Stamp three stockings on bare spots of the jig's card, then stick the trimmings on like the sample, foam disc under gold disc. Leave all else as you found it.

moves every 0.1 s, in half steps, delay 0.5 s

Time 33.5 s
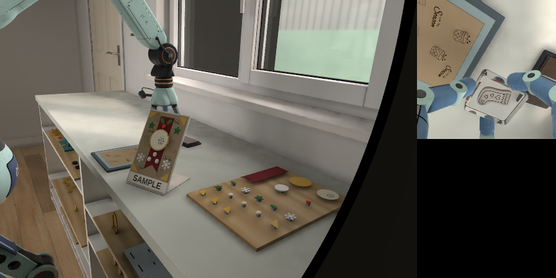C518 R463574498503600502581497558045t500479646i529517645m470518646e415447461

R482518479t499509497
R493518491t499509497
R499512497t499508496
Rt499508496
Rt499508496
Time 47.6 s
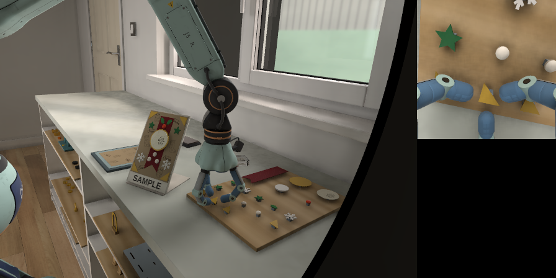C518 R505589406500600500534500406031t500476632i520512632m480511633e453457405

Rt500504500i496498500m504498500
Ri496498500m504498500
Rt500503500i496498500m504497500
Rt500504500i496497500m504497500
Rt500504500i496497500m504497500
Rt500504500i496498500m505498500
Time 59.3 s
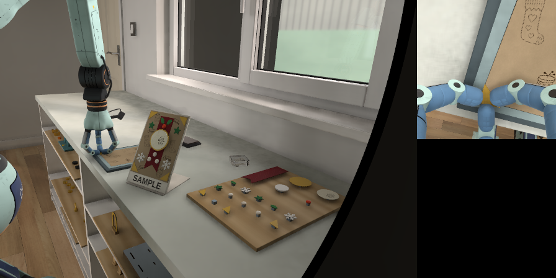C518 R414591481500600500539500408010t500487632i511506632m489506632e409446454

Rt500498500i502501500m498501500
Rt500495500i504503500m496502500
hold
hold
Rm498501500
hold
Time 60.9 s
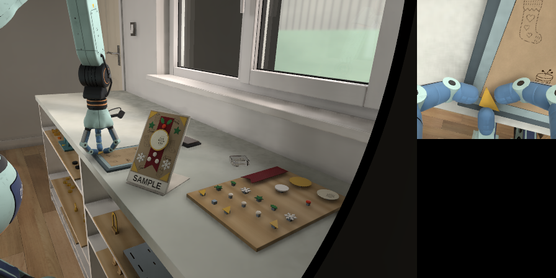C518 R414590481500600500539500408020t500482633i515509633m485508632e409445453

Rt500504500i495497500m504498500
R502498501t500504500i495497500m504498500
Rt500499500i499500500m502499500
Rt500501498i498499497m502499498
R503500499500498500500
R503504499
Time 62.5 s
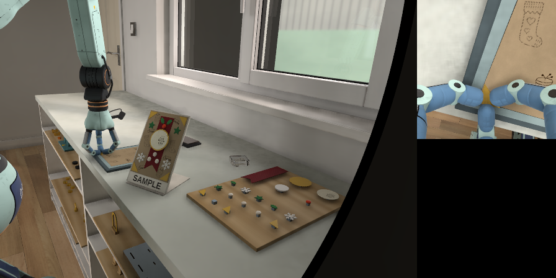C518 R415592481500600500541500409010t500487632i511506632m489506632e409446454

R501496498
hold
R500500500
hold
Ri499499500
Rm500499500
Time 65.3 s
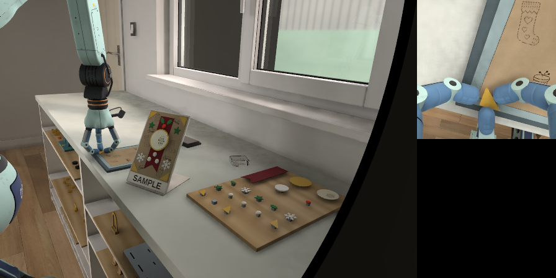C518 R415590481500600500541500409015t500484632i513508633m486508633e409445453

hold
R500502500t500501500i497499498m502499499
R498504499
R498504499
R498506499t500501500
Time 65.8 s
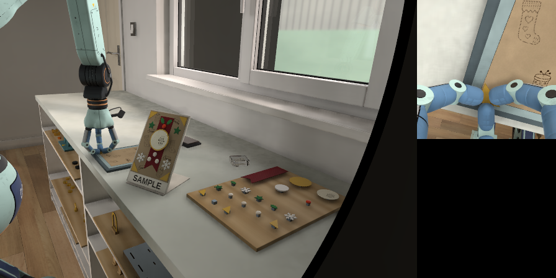C518 R414590481500600500540500408009t500487633i510506634m489506634e409445453

R500510500
R501510498
R501510498i498499499
hold
hold
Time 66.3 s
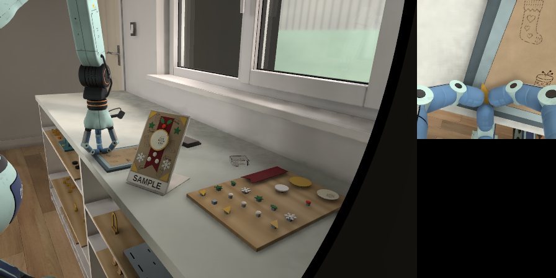C518 R414591481500600500540500408008t500488632i510505633m489505633e409446454

hold
R500504500
R499500502
hold
R500500500
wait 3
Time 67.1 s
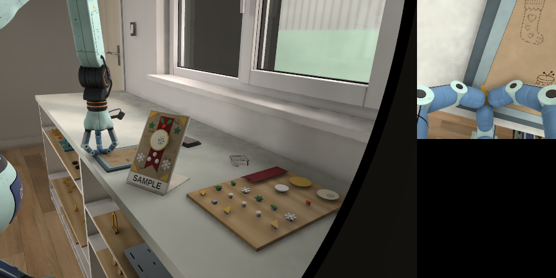C518 R414591481500600500540500408007t500489631i510505632m489505633e409446454

R500500500
R500498500
hold
R501498503
R501498503
hold
R500498500
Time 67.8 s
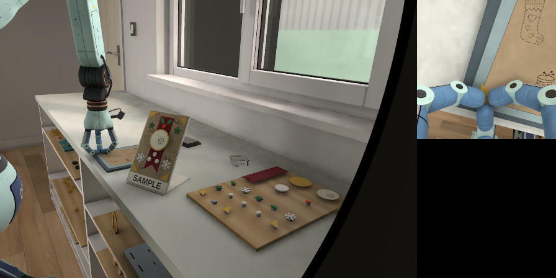C518 R414591481500600500540500408007t500489632i510505633m489505633e409446454

hold
hold
hold
R498498499
R503496499500504500500
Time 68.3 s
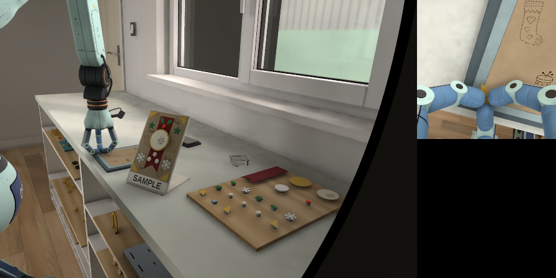C518 R414591481500600500540500408007t500489632i510505633m489505633e409446454

R508498496500508500500
R510500497500508500500
R509502499500506500500
R506502500500504500500
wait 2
Ri497499498m503500498
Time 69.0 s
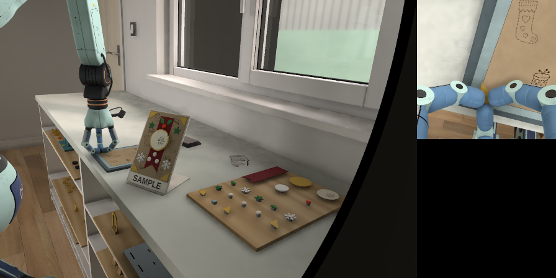C518 R415590481500600500537500407007t500489632i510505633m489505633e409445453

Ri497498498m504500498
Rt500501500
hold
hold
R501502503
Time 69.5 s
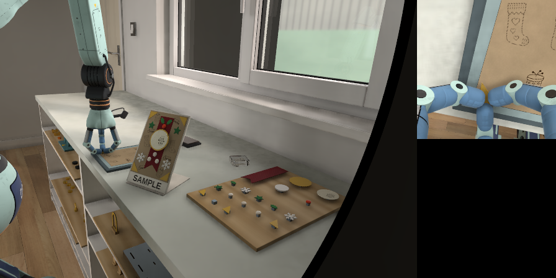C518 R416590481500600500534500406007t500489632i510505633m489505633e410446453

hold
R501504503i496499498
R501506503
R499508502
R500508500
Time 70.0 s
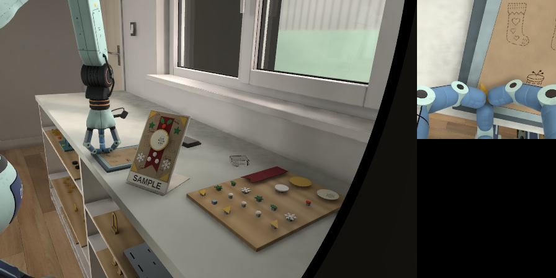C518 R416590481500600500534500406006t500490632i510505633m489504633e410446453

Rt500499500
hold
hold
R500506500496500499500
R500508500491500497500
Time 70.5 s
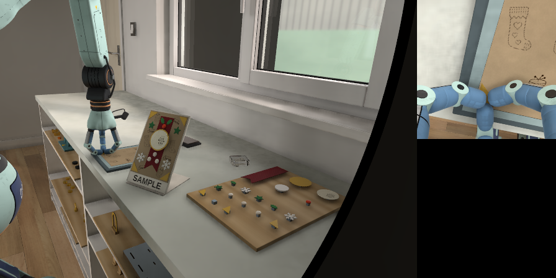C518 R416591481500600500534500406006t500491631i509505633m489504633e410447454

R500510500489500496500
R500510500491500497500
R500510500492500497500
R500510500496500499500
hold
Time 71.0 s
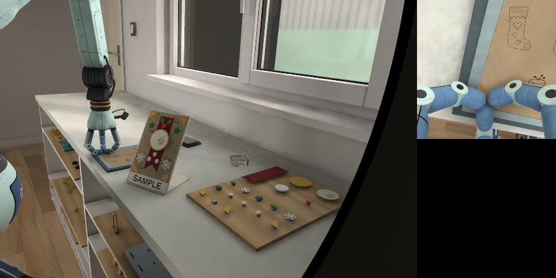C518 R417592481501600498534498406006t500490630i509505632m489504632e410447454

hold
R500508500t500498502i498499499m503501499
R500506500t500494502i502502500m499503500
R500506500500500500500t500490503i507505501m494505501
R501504498502500501500t500489503i509506501m493506501
R501502498504500501500t500490504i509506502m492506502
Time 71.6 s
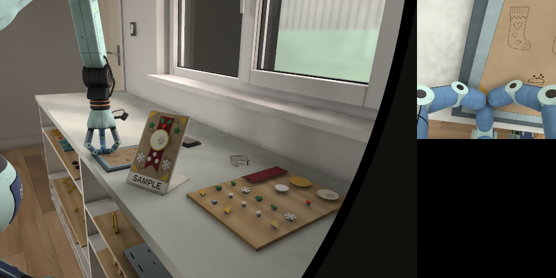C518 R417592481503600492534492406006t500490630i509505632m489504632e409448456

R501502498506500502500t500491503i508504501m494505501
Rt500492504i506503501m495504501
R498504499504500501500t500493503
R497502501504500501500
R500502500504500501500t500498502i501501500m499501500
R500502500t500506499i493496497m506496497
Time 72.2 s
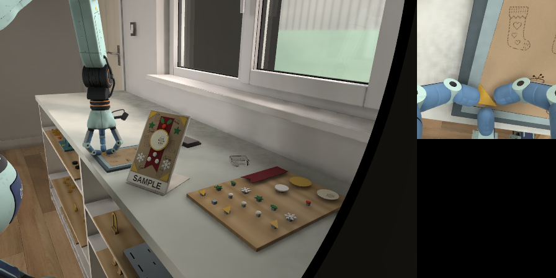C518 R417592481503600494534494406021t500483630i516509632m484509632e409448455

Rt500512495i486492492m514492492
Rt500517490i480488485m520488485
Rt500497502i502502503m497501503
Rt500491505i509505507
R500498500502500501500
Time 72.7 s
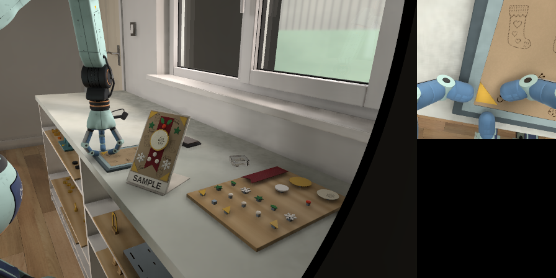C518 R416591481501600498534498406032t500477632i521512632m480512632e410447454

R500494500503500503500
R501492498t500498501
R501492498
hold
hold
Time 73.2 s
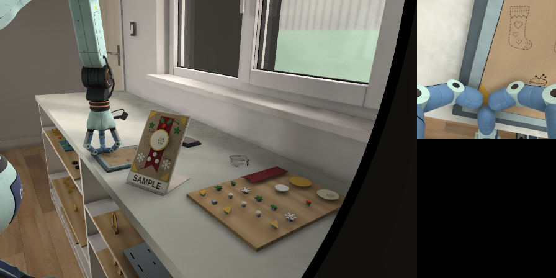C518 R416592481501600499534498406015t500484630i513507629m488507629e410447454

hold
Rt500506500i496498500m504498500
hold
Ri496498500m505498500
Rt500504500i496498500m505497500
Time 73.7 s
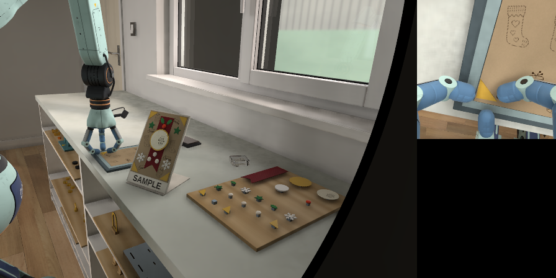C518 R416590481500600500534500406026t500479633i518510632m482510633e410445453

Rt500504500i496498500m504497500
Rt500504500i496498500m504497500
Rt500504500i496497500m505497500
Rt500505500i496497500m505498500
Rt500505500i496497500m505498500
Rt500505500i495498500m505497500
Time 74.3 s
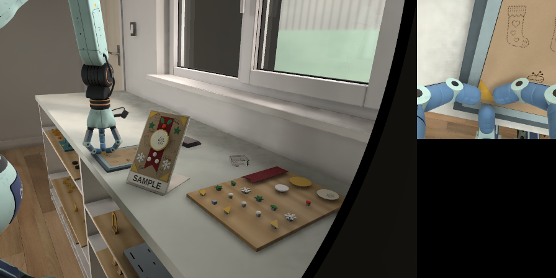C518 R416590481500600500534500406014t500485633i513508633m487507633e410445453

R499500502t500504500i495498500
R500500506t500503498i497498498m503498497
R500502506t500506496i493496495m507496494
R499504502t500508494i491495492m510494492
R501508498
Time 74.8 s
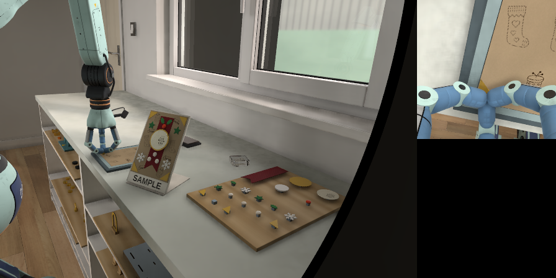C518 R416590481500600500534500406001t500492633i508504633m493504633e410445453

R501510498
R502510501
R500512500
R500512500
hold
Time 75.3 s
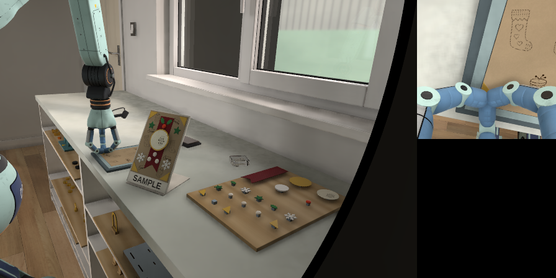C518 R416591482500600500534500406000t500493634i507504634m494505634e410446453

Ri490495494
hold
hold
R501498503t500505497i492496495m507495495
R504482501t500496499i500501498m498500498
R519458500t500486500i509506499m488505499
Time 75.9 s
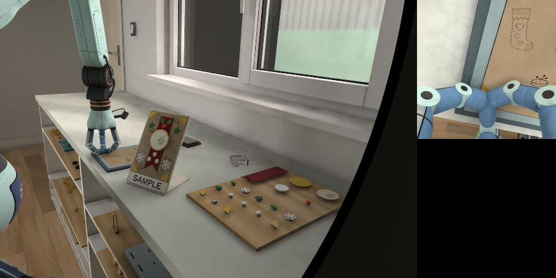C518 R416591482500600500534500406000t500494633i508504633m495504633e410447454

R539440499t500483501i513508500m485507500
R564456500t500487501
R589480500t500494500i507504501
R603496499m497502500
R608500496
R605500497
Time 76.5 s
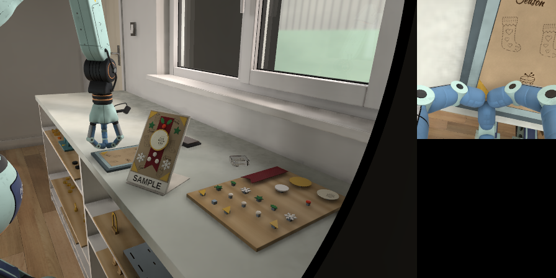C518 R419585482500600500534500406010t500486632i511506632m490506632e409443451

R601498498
R601500498
R598502493
R598502487
R605500480
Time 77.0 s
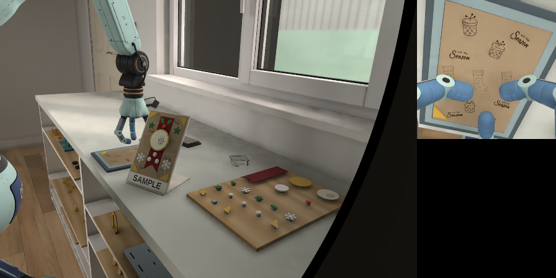C518 R445581482499600500534500406031t500476633i520511633m480512633e419443444

R603500473501500498500
R600500464
R591502454
R583502447
R575504433
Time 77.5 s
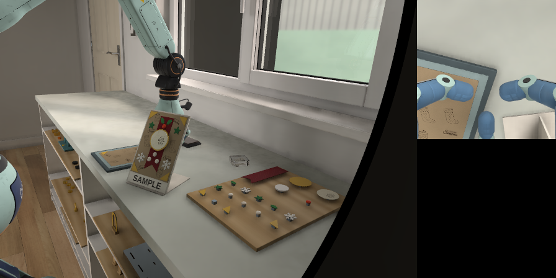C518 R473580479499600500534500406031t500476633i520512633m479512633e431451441

R567506420
R555504411
R543500411
R532498405
R523500400
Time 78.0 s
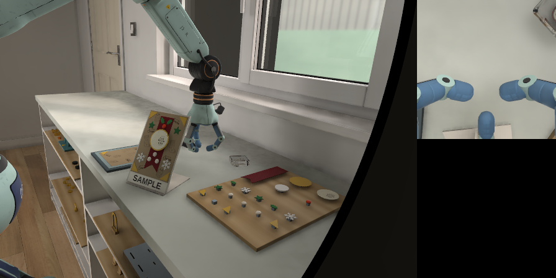C518 R498581467499600500534500406031t500476633i520512633m479512633e443459435

R516502395
R509502397
R505498398
R500498400498498499500
R496498405
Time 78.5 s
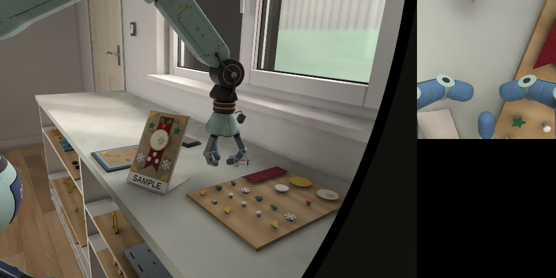C518 R511581442500600500534501406031t500476633i520512633m479512633e450461423

R497496414
R497496427
R496498441
R497502461
R500504477
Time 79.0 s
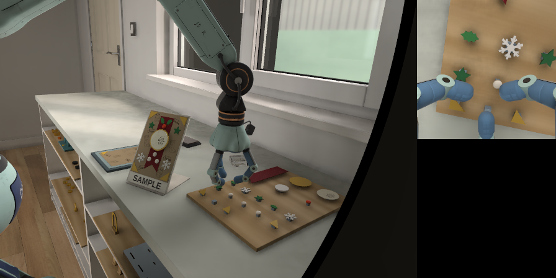C518 R513581414500600500535500406031t500476633i520512633m479512633e452457409

R499502491
R499500497
R500500500
hold
R500502500
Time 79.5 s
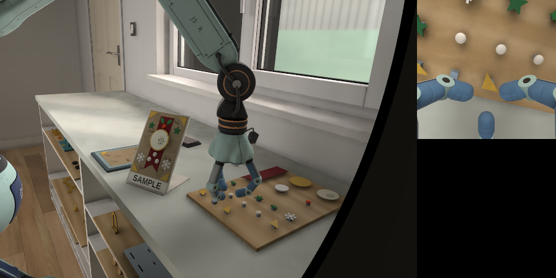C518 R512581397500600500535500406031t500476633i520512633m479512633e452455400

R499512502
R497524501
R497532501500502500500
R499534502
R500528500
R501516498
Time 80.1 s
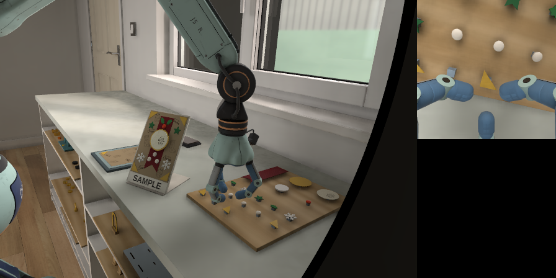C518 R512582397500600500535500406031t500476633i520512633m479512633e452455399

R498508499
hold
hold
hold
Rt500506500i495497500m505498500
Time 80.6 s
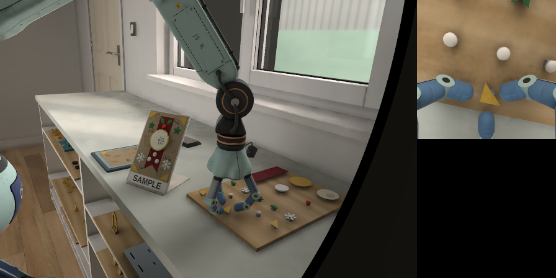C518 R512589397500600500534500406031t500476633i520512633m479512633e455460400

hold
Rt500506500m505497500
Rt500504500i495497500m505497500
Rt500503500i495497500m504497500
Rt500503500i495497500m505497500
Rt500504500i495497500m505497500
Rt500505500i500500499m505497500
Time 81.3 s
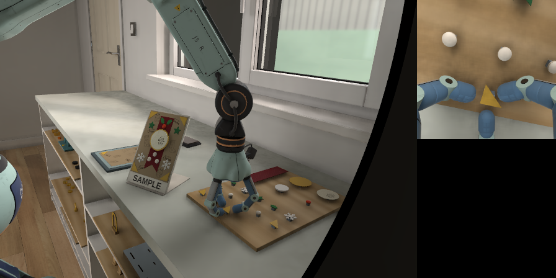C518 R511590397500600500534500406024t500481633i518510633m482511633e456461400

Rt500505500m501500500
Rt500500499i497499498m502499498
Rt500500499i495498498m503498498
Rm503498497
Rm503498498
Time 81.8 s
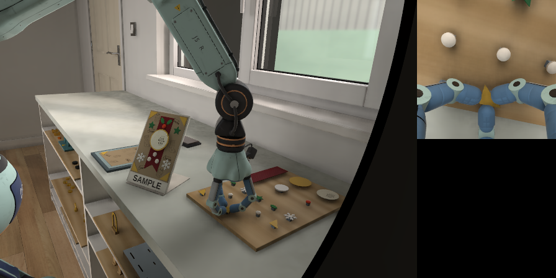C518 R512590397500600500534500406012t500486633i512507634m488507633e455461400

Rm503499498
Rt500501499i496498498
hold
hold
hold
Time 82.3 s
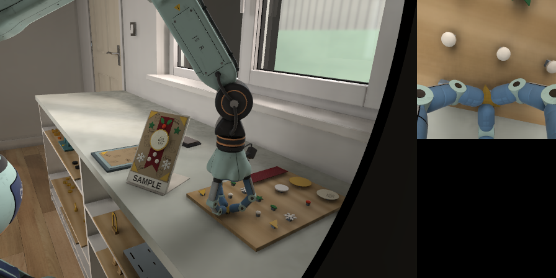C518 R512590397500600500534500406010t500488632i512507633m489506632e455461400

R500500500m503500499
hold
R500498500
hold
R500498500
hold
R502498501
R502496501
R500494500
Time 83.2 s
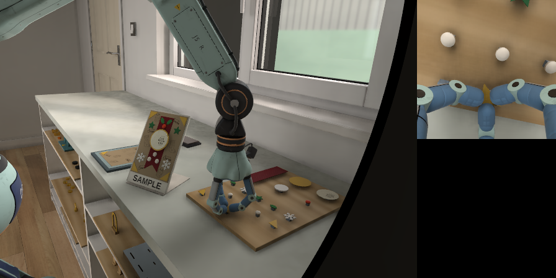C518 R512589397500600500534500406009t500488632i512506633m490506632e455460400

R500484500
R502472507m501499500
R506464536
R511466570
R516478593500492500500
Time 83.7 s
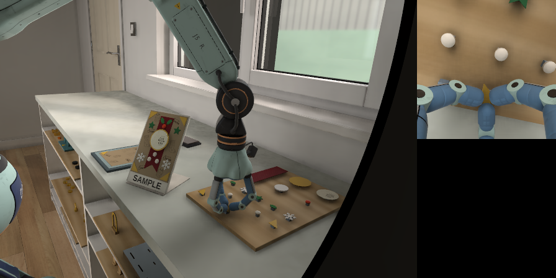C518 R512589397500600500534500406008t500488632i511506633m490506632e455460400

R514492603500484500500
R511498606502478501500
R505498604502476501500
R495498602500472500500
R486500599500470500500
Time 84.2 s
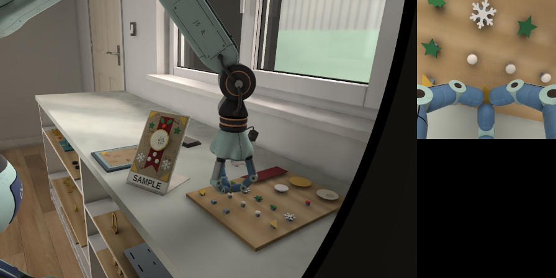C518 R513581407500600500535500406008t500488632i511506633m490505633e452456404

R476500602502466501500
R468500601502466501500
R457500601501464498500
R448500596501462498500
R439500586502462501500
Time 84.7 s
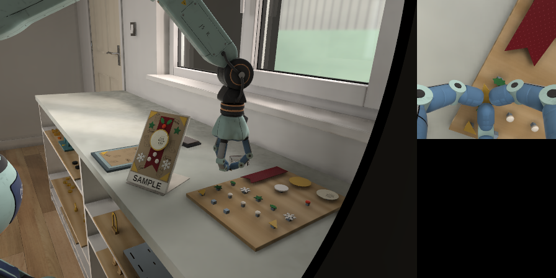C518 R514580436500600499556500417008t500488632i511506633m490505633e452460417

R429500579501462503500
R420498573502460501500
R413500564500460500500
R404502553500460500500
R400504541502460501500
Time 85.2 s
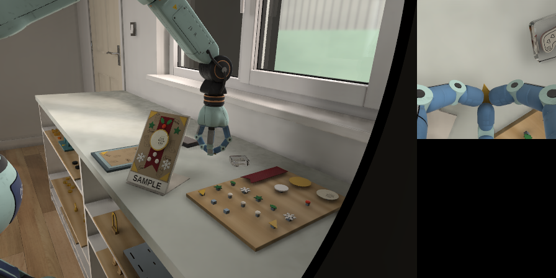C518 R503580463501600500581499441008t500488632i511506633m490505633e446461431

R397504527502460501500
R393502513499462502500
R397498497499464502500
R400498483499466502500
R405502464499468502500
